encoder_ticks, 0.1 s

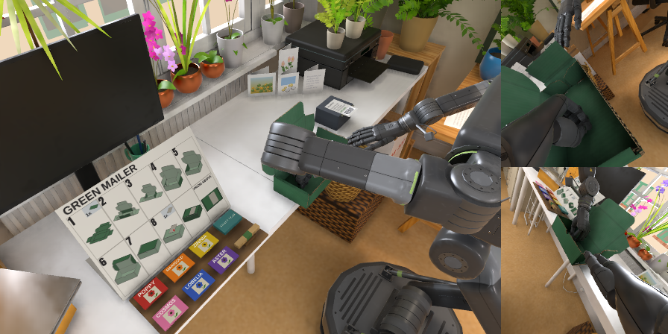R joints -1 74 -34 135 28 -32 29, 319 -206 794, 16 12 -98, 76 62 20, 29, tips 56 104 74, 27 143 97, 4 152 103, -17 145 97, -40 123 85. L joints 98 20 -136 85 -34 22 111, 452 46 749, 0 6 -100, 0 100 6, 0, tips 14 -56 117, 21 -48 122, 4 -51 122, -12 -59 122, -28 -61 109. Torso joints 270. Base. Camera 52 760 1609, 48 -54 -69, -76 -65 -2
2039,2885,1658,3585,2366,1689,2380,29,56,104,74,27,143,97,4,152,103,-17,145,97,-40,123,85,3159,2271,498,3020,1656,2303,3312,0,14,-56,117,21,-48,122,4,-51,122,-12,-59,122,-28,-61,109,270,0,0,2048

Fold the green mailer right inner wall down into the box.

2145,2971,1552,3513,2608,1831,2156,29,56,104,74,27,143,97,4,153,103,-18,145,98,-40,123,85,3150,2270,498,3012,1656,2306,3308,8,15,-35,125,22,-58,125,3,-58,126,-13,-62,123,-28,-60,109,270,0,0,2048
